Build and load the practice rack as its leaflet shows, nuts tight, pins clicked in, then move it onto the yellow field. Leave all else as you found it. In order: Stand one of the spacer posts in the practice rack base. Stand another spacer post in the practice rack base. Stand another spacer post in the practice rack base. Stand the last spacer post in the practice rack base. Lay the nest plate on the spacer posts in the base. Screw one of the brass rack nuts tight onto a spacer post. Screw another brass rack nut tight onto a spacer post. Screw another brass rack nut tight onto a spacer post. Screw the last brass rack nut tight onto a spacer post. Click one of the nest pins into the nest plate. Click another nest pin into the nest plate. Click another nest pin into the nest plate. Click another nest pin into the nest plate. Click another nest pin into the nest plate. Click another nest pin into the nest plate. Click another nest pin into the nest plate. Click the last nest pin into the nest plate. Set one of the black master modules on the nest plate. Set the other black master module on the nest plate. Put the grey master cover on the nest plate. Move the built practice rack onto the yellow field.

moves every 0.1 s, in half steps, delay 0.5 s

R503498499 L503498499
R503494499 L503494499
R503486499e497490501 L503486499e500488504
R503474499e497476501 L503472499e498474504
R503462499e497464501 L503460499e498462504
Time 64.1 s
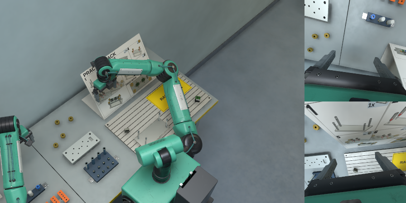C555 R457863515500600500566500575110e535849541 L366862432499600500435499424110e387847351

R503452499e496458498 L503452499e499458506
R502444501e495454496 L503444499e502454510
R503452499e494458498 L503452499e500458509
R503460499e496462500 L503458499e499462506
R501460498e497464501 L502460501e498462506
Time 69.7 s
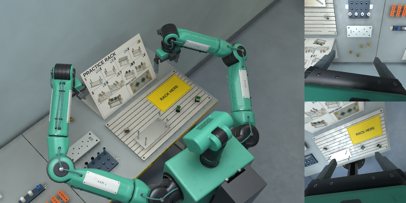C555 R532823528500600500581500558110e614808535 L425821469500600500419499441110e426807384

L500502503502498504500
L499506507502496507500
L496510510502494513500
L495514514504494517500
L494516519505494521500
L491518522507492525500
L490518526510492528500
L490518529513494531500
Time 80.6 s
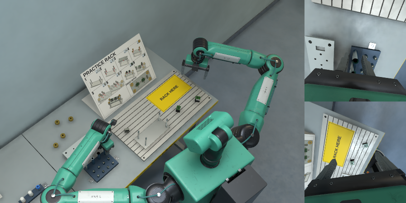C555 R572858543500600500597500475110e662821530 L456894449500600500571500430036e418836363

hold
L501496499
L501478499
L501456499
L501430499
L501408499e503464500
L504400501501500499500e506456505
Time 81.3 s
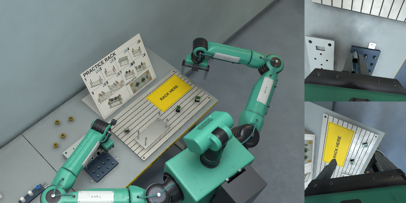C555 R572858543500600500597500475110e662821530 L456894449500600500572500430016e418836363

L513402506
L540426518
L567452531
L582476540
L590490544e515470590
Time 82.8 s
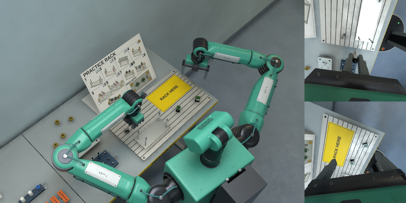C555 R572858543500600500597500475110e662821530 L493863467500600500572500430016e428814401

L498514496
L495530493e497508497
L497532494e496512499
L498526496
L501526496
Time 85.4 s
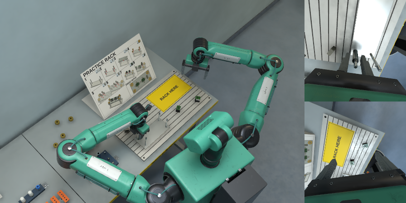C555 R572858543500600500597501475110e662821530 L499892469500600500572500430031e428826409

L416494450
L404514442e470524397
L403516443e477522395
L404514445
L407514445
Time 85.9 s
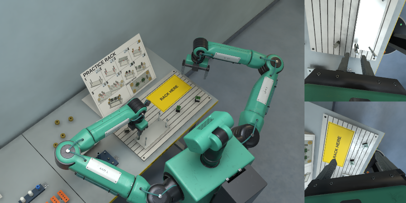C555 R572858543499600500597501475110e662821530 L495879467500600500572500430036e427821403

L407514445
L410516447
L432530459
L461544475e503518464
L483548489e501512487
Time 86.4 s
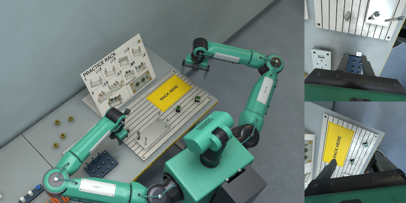C555 R572858543500600500597501475110e662821530 L470881453501600501571500430036e420827375

L497542497
L501522499
L501506499
hold
hold
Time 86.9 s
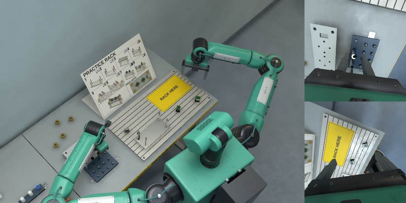C555 R572858543500600500597500475110e662821530 L450888442501600501571500430036e420834353

hold
hold
L501498499500500500477
hold
hold
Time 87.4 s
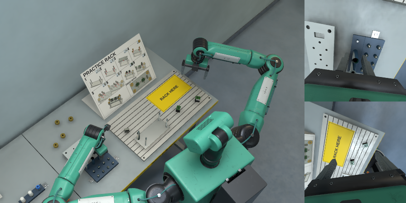C555 R572858543500600500597500475110e662821530 L450894442500600500572500430036e420836353

L501498499
L501486499
L501466499500500500496
L501440499
L501414499
L504400501
L511396502e504458517
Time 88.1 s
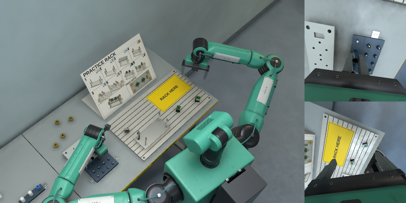C555 R572858543500600500597500475110e662821530 L450894442500600500572500430016e420836353

L533414508
R501498499 L563442520
L588468526
L598486530
L600496529e508466583
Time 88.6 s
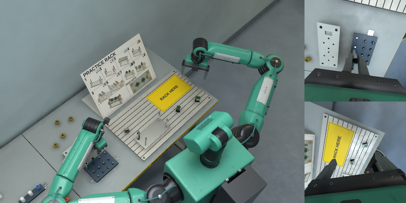C555 R572858543500600500597500475110e662821530 L450876442500600500572500430016e420831354

L600500529e514464586
L600498529
L600498529
L600498529
L599500528e537468596
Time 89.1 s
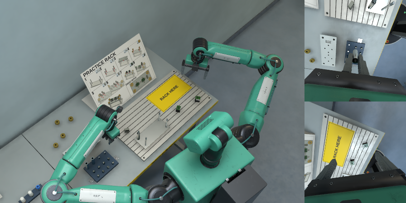C555 R572858543500600500597500475110e662821530 L467863447500600500572500430016e421821368

L583504522
L559510516
L533510508
hold
L500500497
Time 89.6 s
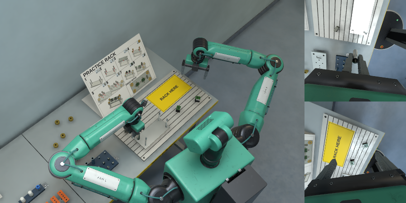C555 R572858543500600500597500475110e662821530 L495863456500600500572500430016e426812393

hold
hold
L498514496
L497530494
L497532494
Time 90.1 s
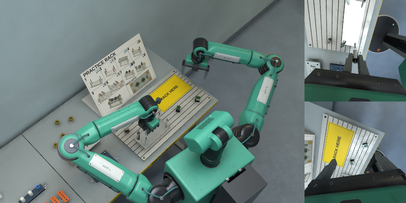C555 R572858543500600500597500475110e662821530 L509865460500600500572500430016e432808407

L498528496
L500526497
L500528497
L500544497501500501500
L500560497e498526511
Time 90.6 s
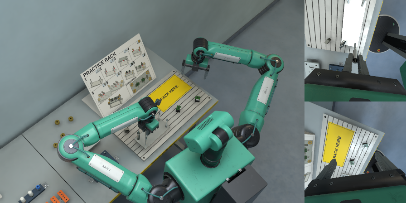C555 R572858543499600500597501475110e662821530 L508868460500600500572500430016e432810407

L500566497
L500560497
L500544497
L500526497
L500510497
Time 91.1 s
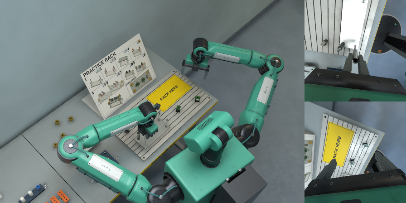C555 R572858543499600500597501475110e662821530 L508878460500600500572500430016e431815409

hold
hold
L501498499500500500515
hold
hold
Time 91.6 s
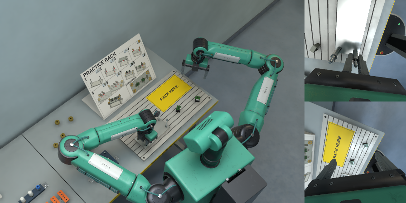C555 R572858543500600500597501475110e662821530 L508892460500600500572500430016e430822411

hold
L500496497
L500478497
L498458496
L493434493
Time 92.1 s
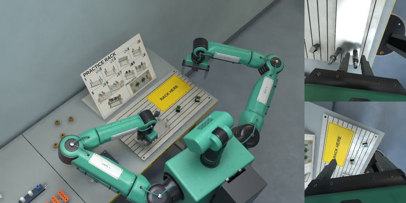C555 R572858543500600500597501475110e662821530 L508892460500600500572500430031e430822412

L481422491500500500505e497460465
L451448480
L421488468
L405508462
L406510460
L408510462e476526399
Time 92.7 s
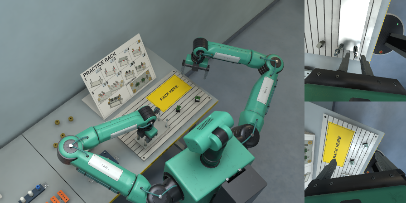C555 R572858543500600500597501475110e662821530 L507881459500600500572500430031e430818409

L408510462e483526400
L408510462e489528403
L406512463e494528408
L406510463
L406508463
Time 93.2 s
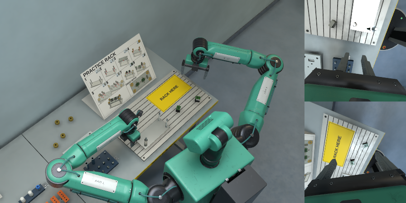C555 R572858543500600500597500475110e662821530 L485879451500600500572500430036e422821386

L408510462
L413514464
L441528476
L473544488
L493546496
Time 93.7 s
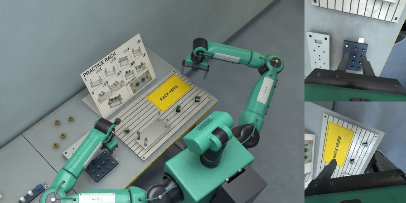C555 R572858543500600500597500475110e662821530 L459882441500600500572500430036e420828359

L501538499
L501520499
L501506499
hold
hold
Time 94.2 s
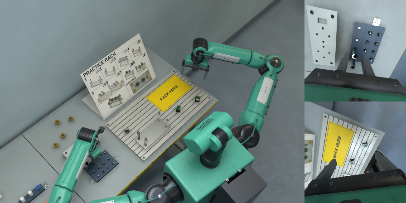C555 R572858543500600500597500475110e662821530 L443890435500600500572500430036e421835344

L501498499500500500477
Le500490506
hold
hold
L501494499
L501474499500500500497
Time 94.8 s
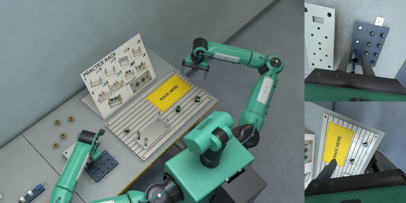C555 R572858543500600500597500475110e662821530 L443894435500600500572500430036e421837344

L501450499500500500497
L503420500
L504398501
L510394507
L523402516
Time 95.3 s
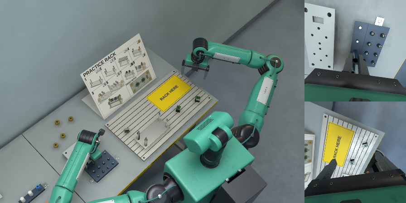C555 R572858543500600500597500475110e662821530 L443894435500600500572500430016e421835344

L550432535e496456558
L575466555e495452582
L586486565
L589496565
L589500563
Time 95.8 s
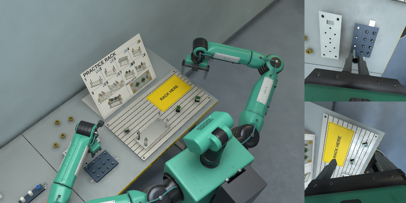C555 R572858543500600500597500475110e662821530 L444872436500600500572500430016e422830346

L591498564e515468606
L589498565e522468607
L589498565e526474605
L589500565e533478606
L588500564e540478602
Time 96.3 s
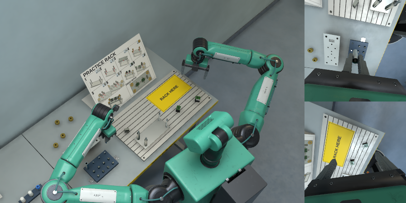C555 R572858543500600500597500475110e662821530 L463863450499600499572500430016e421819368

L586498563
L586498563
L588498564
L588498564
L586498563e566490585
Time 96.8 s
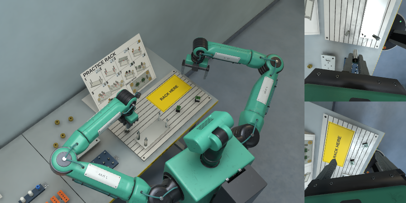C555 R572858543500600500597500475110e662821530 L487863468499600499572500430016e428811397

L582500559e567492575
L564506545
L541512529
L516508512
hold
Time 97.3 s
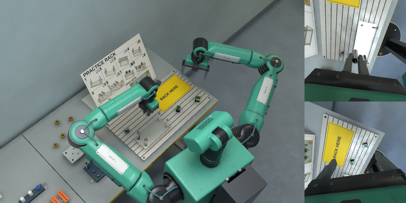C555 R572858543500600500597500475110e662821530 L511863486499600499572500430016e443807424

hold
L500498497
L501500499
L500514497
L500528494
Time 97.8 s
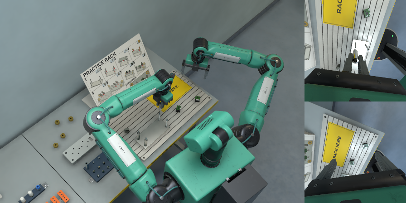C555 R572858543500600500597501475110e662821530 L526865497499600500572500430016e455806437

L498530493
L498526496
L500524497
L500528497
L500544497
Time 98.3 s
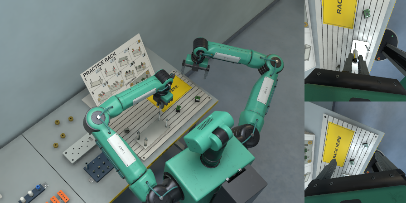C555 R572858543499600500597501475110e662821530 L526866497500600500572500430016e455807437

L500560497
L500564497
L500560497
L500542497e499520507
L500526497e502508504
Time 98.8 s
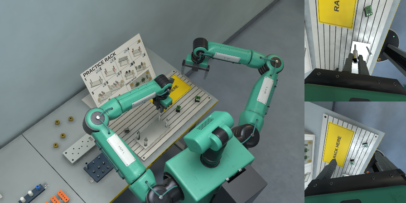C555 R572858543500600500597501475110e662821530 L526875497500600500572500430016e454811439

L500510497
hold
hold
hold
hold
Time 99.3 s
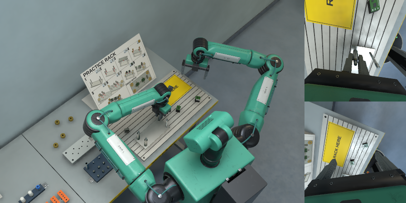C555 R572858543500600500597500475110e662821530 L526890497500600500572500430016e453819441

L500498497500500500515
hold
hold
hold
L500494497
L500476497
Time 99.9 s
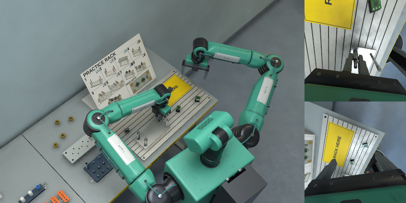C555 R572858543500600500597501475110e662821530 L526892497500600500572500430017e453819441

L498454496
L491432492
L478420483501500499505
L452446461
L428480442
L415496433
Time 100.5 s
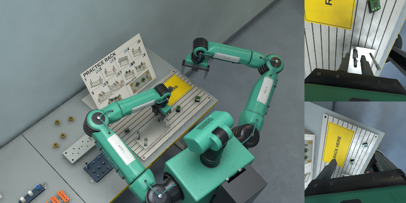C555 R572858543500600500597500475110e662821530 L526890497500600500572500430031e453818441

L415498433e438502416
L418500433
L418500433499500501500
L416500434
L415498433
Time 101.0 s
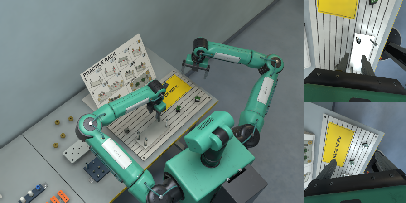C555 R572858543499600500597501475110e662821530 L517876489500600500572500430036e445812429

L416498432e463516398
L418498433e470516397
L416498434e476520396
L416498434e481524396
L416498434e488526397
